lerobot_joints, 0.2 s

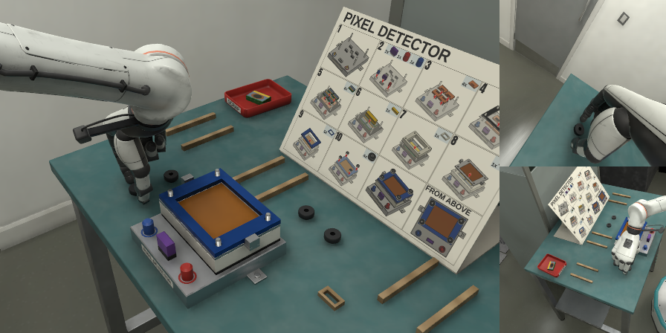R joints 0 1 118 26 65 -112, 512 134 22, 1 0 -100, 34 94 0, 24, tips 21 35 177, 22 98 178, 9 62 105, -14 57 94, -30 56 84. Torso joints 355. Base. Camera 68 -517 611, 61 52 -59, 64 -77 -2
{"j1.pos": -0.1, "j2.pos": 1.2, "j3.pos": 117.8, "j4.pos": 25.9, "j5.pos": 64.7, "j6.pos": -111.6, "grip.pos": 17, "thumb_x.pos": 21.2, "thumb_y.pos": 35.1, "thumb_z.pos": 176.5, "index_x.pos": 21.8, "index_y.pos": 98.3, "index_z.pos": 178.1, "middle_x.pos": 9.0, "middle_y.pos": 61.8, "middle_z.pos": 105.3, "ring_x.pos": -14.0, "ring_y.pos": 56.9, "ring_z.pos": 93.6, "little_x.pos": -30.2, "little_y.pos": 55.5, "little_z.pos": 84.4, "t1.pos": 354.9, "forward.pos": 0.0, "left.pos": 0.0, "turn_left.pos": 0.0}

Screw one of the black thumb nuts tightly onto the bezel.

{"j1.pos": 0.0, "j2.pos": 1.3, "j3.pos": 117.8, "j4.pos": 26.0, "j5.pos": 64.6, "j6.pos": -111.8, "grip.pos": 18, "thumb_x.pos": 21.3, "thumb_y.pos": 34.7, "thumb_z.pos": 176.6, "index_x.pos": 21.6, "index_y.pos": 98.5, "index_z.pos": 178.1, "middle_x.pos": 8.9, "middle_y.pos": 61.6, "middle_z.pos": 106.0, "ring_x.pos": -14.0, "ring_y.pos": 56.9, "ring_z.pos": 93.6, "little_x.pos": -30.0, "little_y.pos": 55.6, "little_z.pos": 85.3, "t1.pos": 354.9, "forward.pos": 0.1, "left.pos": 0.0, "turn_left.pos": 0.0}
